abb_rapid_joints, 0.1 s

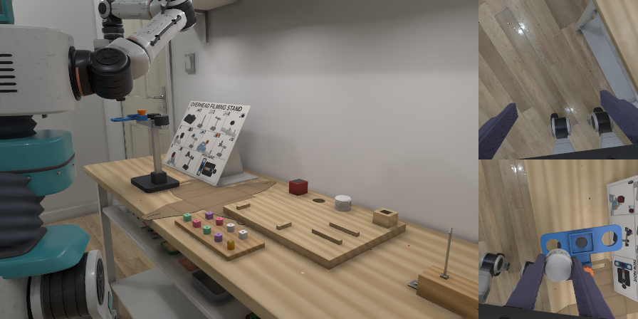R joints -47 141 66 89 121 -96 39, 466 -229 322, 0 -2 -100, 9 -100 2, 40. L joints 89 17 -63 78 83 -116 59, 508 94 247, 0 0 -100, 0 -100 0, 128. Torso joints 309. Base. Camera -808 -313 359, 94 -25 -23, -26 -97 -1
T_ROB_R: MoveAbsJ [-47.0,141.4,65.7,88.6,121.2,-96.4,39.5], vmax, fine, tool0;
T_ROB_R: g_MoveTo 40.3;
T_ROB_L: MoveAbsJ [89.1,17.2,-63.1,78.1,83.1,-115.7,59.1], vmax, fine, tool0;
T_ROB_L: g_MoveTo 128.0;
Set_torso [308.6];
Set_base [0.0,0.0,0.0];

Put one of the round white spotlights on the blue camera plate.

T_ROB_R: MoveAbsJ [-46.7,141.0,65.6,89.3,120.8,-96.1,39.7], vmax, fine, tool0;
T_ROB_R: g_MoveTo 30.5;
T_ROB_L: MoveAbsJ [89.1,17.0,-63.2,78.0,83.1,-115.8,59.2], vmax, fine, tool0;
Set_base [0.0,0.0,1.8];
